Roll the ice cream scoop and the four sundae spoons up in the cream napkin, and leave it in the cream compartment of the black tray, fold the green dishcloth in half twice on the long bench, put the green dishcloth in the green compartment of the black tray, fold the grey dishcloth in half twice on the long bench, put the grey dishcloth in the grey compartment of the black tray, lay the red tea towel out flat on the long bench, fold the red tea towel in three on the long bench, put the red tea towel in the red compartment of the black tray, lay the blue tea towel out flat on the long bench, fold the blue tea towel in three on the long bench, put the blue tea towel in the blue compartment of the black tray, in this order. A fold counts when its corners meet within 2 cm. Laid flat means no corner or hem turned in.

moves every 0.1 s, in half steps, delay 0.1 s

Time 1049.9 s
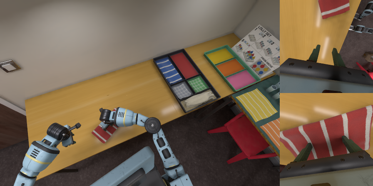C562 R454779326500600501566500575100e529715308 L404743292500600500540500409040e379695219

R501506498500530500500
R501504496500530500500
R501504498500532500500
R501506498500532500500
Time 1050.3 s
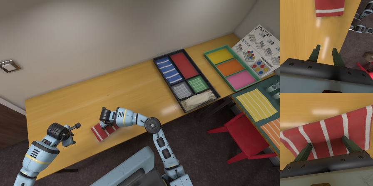C562 R454779326500600500581500558100e529715308 L404743292500600500540500409040e379695219

R501506498498528499500
R501504498498522499500
R501504498500514500500
hold
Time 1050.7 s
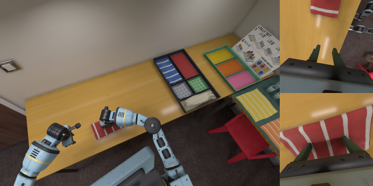C562 R454779326500600500591500541100e529714308 L404743292500600500540500409040e379695219

hold
R501504498498500499500
R503506493
R505506487
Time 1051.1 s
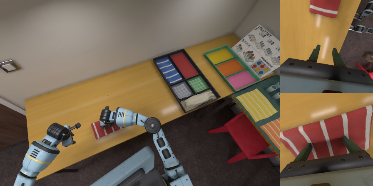C562 R454779326500600500592500539100e529714308 L404743292500600500540500409040e379695219

R508504479
R511504476
R512504475
R512504475
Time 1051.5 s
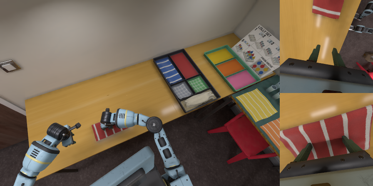C562 R456779322500600500592500539100e531713309 L404743292500600500540500409040e379695219

R511504472
R511504472
R513504473
R513504473
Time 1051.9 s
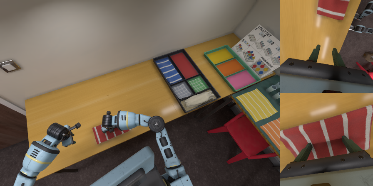C562 R458779316500600500592500539100e534712310 L404743292500600500540500409040e379695219

R513504473498502499500
R512504475
R510504474
R511504472
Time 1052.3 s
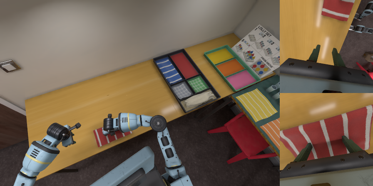C562 R461779311500600500593500538100e537711310 L404743292500600500540500409040e379695219

R513504473500500500500
R513504473
R513504473
R511504472
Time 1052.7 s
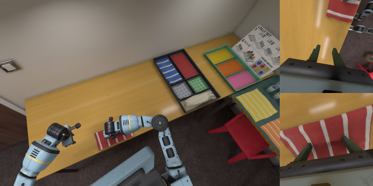C562 R463779305500600501593500538100e539710311 L404743292500600500540500409040e379695219

R511504472
R512504475
R511504478
R508504484
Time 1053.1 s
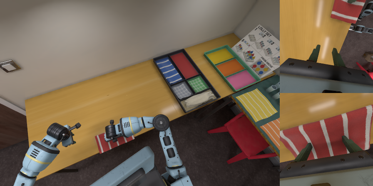C562 R466779300500600501593500538100e540709311 L404743292500600500540500409040e379695219

R504504491
R501504496
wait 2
R501504496
R502504494
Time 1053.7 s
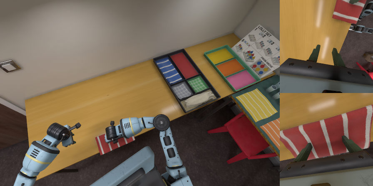C562 R466779299500600501593500538100e541708311 L404743292500600500540500409040e379695219

R504504491
R505504491
R505504493
hold
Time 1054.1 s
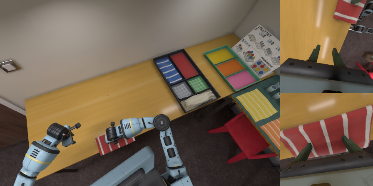C562 R467779297500600500593500538100e541708311 L404743292500600500540500409040e379695219

hold
R501504498
hold
R501498498 L505504498500500500503
R504486500498496499500 L512512496
R506470502498492499500 L523524492500500500509
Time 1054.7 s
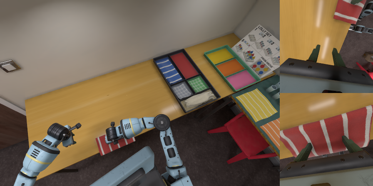C562 R467779297500600500592500538100e541708311 L405744292500600500540500409043e379695219

R509456504500490500500 L534536485
R511458504500484500497 L534536485
R515474506501474498507 L528526489501498503500
R519490507501468498507 L522514493501500503504
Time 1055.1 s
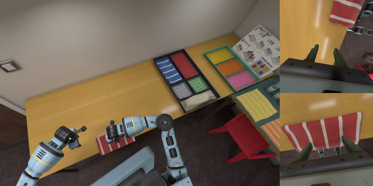C562 R469771298500600500588500548097e544705311 L411750289500600500541500409050e378697219

R519496507502466501500 L521510495502500501500
R521496508502466501506 L522510493503500499500
R521496508502466501500 L524512494502500501500
R519496507502466501497 L523512496502500501504
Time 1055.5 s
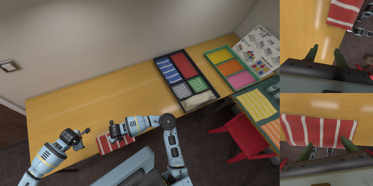C562 R474769300500600501573499569092e548705312 L416753288499600502541502409054e378697220

R519494507503466499500e519494501 L523512496502500501500
R521494506501466498500e521492502 L522512493502500501500
R524494505500466500500 L524512494502500501500
R523496507502466501495 L523512496504500501503
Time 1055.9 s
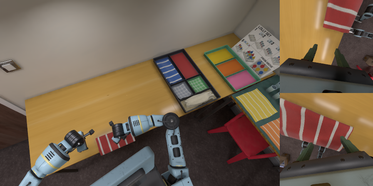C562 R478768301500600502552498585089e553704312 L421755287498600503541504409058e379697221

R522496509503466499500 L522514493
R520494510503466499497 L520510493
R521496508502466501500 L522510493502500501500
R521498506502466501500 L522512493504500501504
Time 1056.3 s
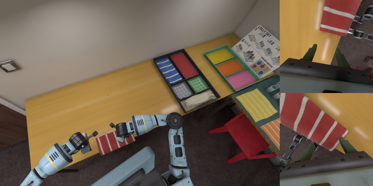C562 R483767303499600504529496596081e558705313 L425758285497600505541505409061e379697222

R522500504503466499500 L524514494504500501500
R522502500504468500497 L525516490506500502500
R521506495509468499500 L530518488507500503500
R523508492513468501500 L534522485509500504505
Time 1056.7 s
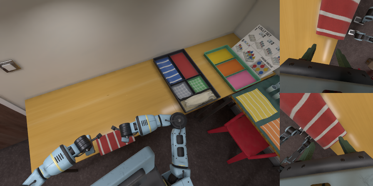C562 R487767304498600507504494600078e564706313 L431761284495600509541510409065e380697224

R523508492513468501500 L534524483509500504500e510494508
R523508492513470501497e523494496 L535522481509500504500
R523508492513470501500 L533520481509500504500
R523508492513468501500 L531522482509500504504
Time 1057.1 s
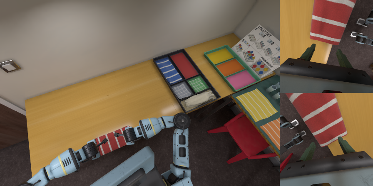C562 R492769302494599516480484597075e569706313 L438766280492598516540517410070e382696225

R521510491511468500500 L530526484509500504500
R516520491516476502500 L523534490514500508500
R509538493525488508500 L514544492524500511500
R504548495530496512503 L506548496529500513505
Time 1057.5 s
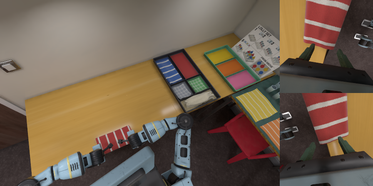C562 R496773300489596526462472588075e573706313 L444773277487596525539528413074e385696229

R501544498530500512500 L500542500532500512500e516512525
R496534509527500513500 L494532510530500512500e515514523
R491522524525500512500e490516505 L489522524524502509500e510516519
R490514532518500509500e495510502 L487516529516502508500e504516512
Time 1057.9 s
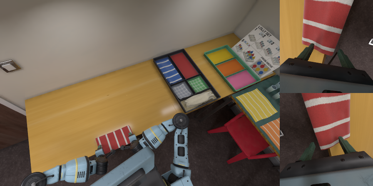C562 R496782301480587545465451579078e571712314 L444781278479586546535550421079e388699235

R487508534 L485508533509500504500e500510504
R491504522502500501500 L489504524504500501503
R495492509502500501503 L494492510
R500488500500500500492 L501490498500500500492
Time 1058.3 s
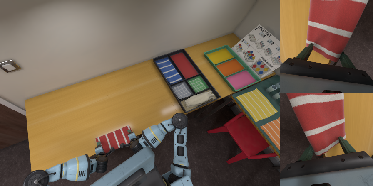C562 R494783307477583551466445576079e570713314 L441783284477583551533556424082e388701236

R501482498500500500492 L503482497
R501480496500500500492 L503480497500500500492
R501480496 L502480494500500500492
R502482494500500500492 L503480493500500500492
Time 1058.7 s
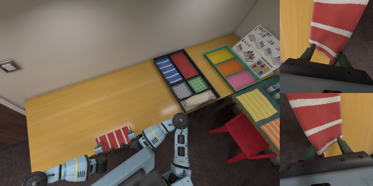C562 R494779306477583551466445576067e571711314 L441779283477583551534556424066e388700235

R503484493 L503482493500500500492
R505488493500500500492 L502484494500500500492
R504490495 L502488494500500500492
R501492496500500500493 L502494494500500500491
